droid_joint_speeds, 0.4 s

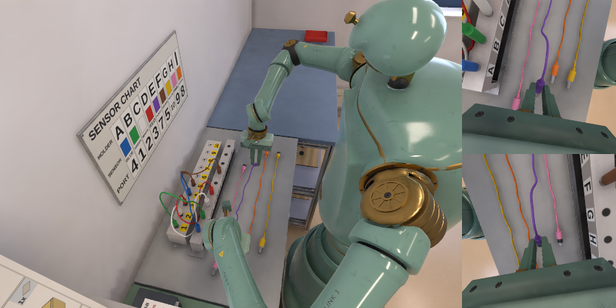R joints 84 46 -104 120 93 -76 9, 381 -146 65, 0 17 -99, 100 0 0, 12. L joints 56 58 -73 118 96 -77 -13, 388 191 63, 1 -36 -93, -100 -1 0, 14. Torso joints 322. Base. Camera 269 549 836, 20 -67 -72, -97 -24 -5

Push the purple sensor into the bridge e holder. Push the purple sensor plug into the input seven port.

[-0.19, 0.28, 0.26, -0.09, 0.19, 0.57, -0.75, 1.00, -0.26, 0.10, 0.21, -0.01, 0.14, 0.65, -0.40, 1.00, 0.000, 0.000, 0.000, 0.000]
